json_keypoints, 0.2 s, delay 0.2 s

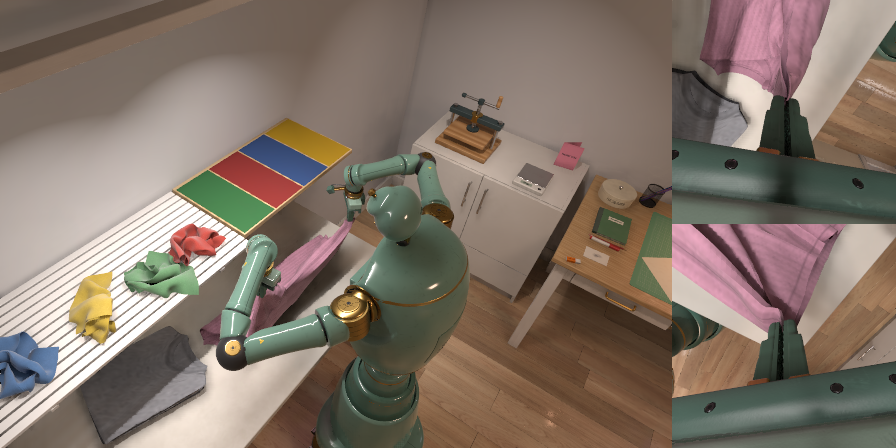R 388 -242 1038, 1 -1 -100, 73 -69 1, 3. L 376 259 1082, 5 0 -100, -98 -20 -5, 2. Base. Camera -282 897 2302, 38 -60 -70, -80 -60 8
{"right": {"points": [387.6, -241.5, 1158.3, 380.2, -234.5, 1038.2, 396.5, -249.9, 1038.4]}, "left": {"points": [370.0, 259.0, 1201.9, 365.5, 257.2, 1081.5, 387.5, 261.7, 1082.7]}, "base": [0.0, 0.0, 0.000]}

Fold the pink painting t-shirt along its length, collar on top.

{"right": {"points": [388.6, -242.2, 1201.6, 381.0, -235.6, 1081.5, 396.7, -250.5, 1081.7]}, "left": {"points": [372.3, 259.8, 1241.5, 362.9, 257.6, 1121.4, 384.3, 261.9, 1121.6]}, "base": [0.2, -0.2, 0.000]}
